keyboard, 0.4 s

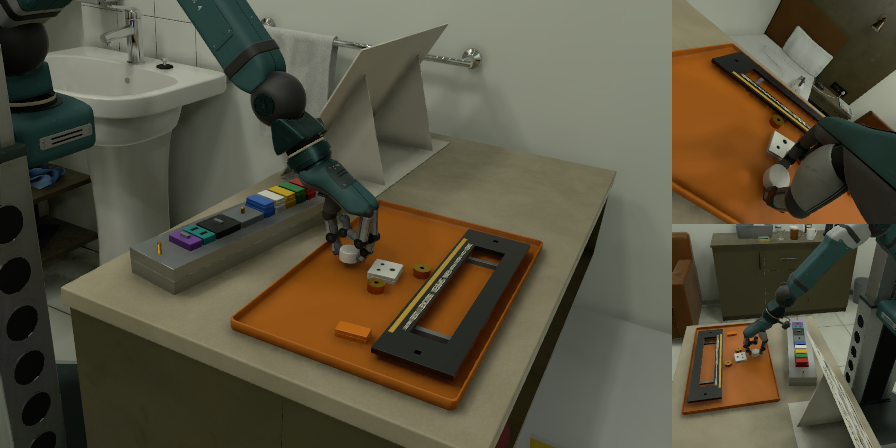R 47 447 861, 3 100 5, 84 0 -54, 12, tips 15 28 124, 15 67 125, 7 44 66. Base. Camera 475, 3 43 90, 100 -6 0

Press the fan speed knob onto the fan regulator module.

> a3 r36 w1 x12 middle 0 1 -1
